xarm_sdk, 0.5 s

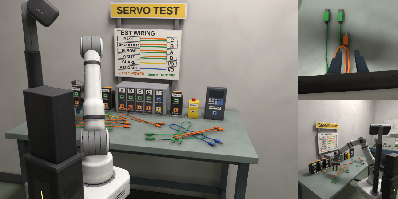R 368 396 81, -29 32 -90, 73 69 0, 28. Base. Camera -670 -654 557, 84 47 -27, 49 -87 2
arm.set_servo_cartesian([367.8, 395.6, 81.0, 179.7, -25.5, 133.4])
arm.set_gripper_position(216)
base.move(0.0, 0.0, 0.0)

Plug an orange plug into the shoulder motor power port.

arm.set_servo_cartesian([347.0, 409.5, 51.4, 180.1, -25.8, 138.8])
